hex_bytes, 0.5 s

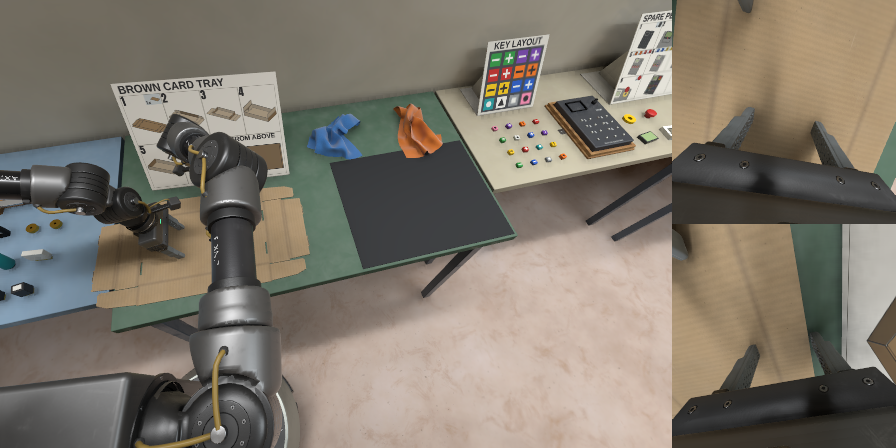R -301 812 521, 1 100 -2, -20 2 98, 72. L -401 809 382, 25 97 6, 24 0 -97, 80. Base. Camera 1606, 4 88 48, 100 -4 0

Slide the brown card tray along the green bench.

8048078188008008007FA80080080080080080045D800800800
